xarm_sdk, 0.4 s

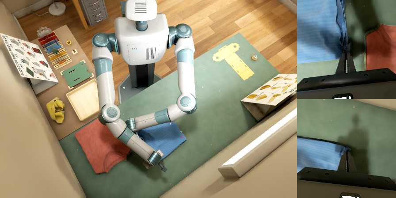R 744 -25 55, -2 2 -100, 50 -86 -3, 4. L 547 -122 54, -1 2 -100, 49 -87 -3, 6. Base. Camera 828 -81 1452, -35 6 -94, 14 99 1
right.set_servo_cartesian([744.0, -25.2, 54.5, -178.3, 0.2, 30.2])
right.set_gripper_position(24)
left.set_servo_cartesian([547.2, -122.1, 54.3, -178.4, -0.1, 29.3])
left.set_gripper_position(39)
base.move(0.0, 0.0, 0.0)

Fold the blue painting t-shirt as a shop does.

right.set_servo_cartesian([743.1, -22.0, 67.6, -180.2, 0.0, 30.2])
right.set_gripper_position(19)
left.set_servo_cartesian([545.8, -119.2, 68.6, -179.9, 0.3, 29.2])
left.set_gripper_position(31)
base.move(0.1, -0.1, 0.0)
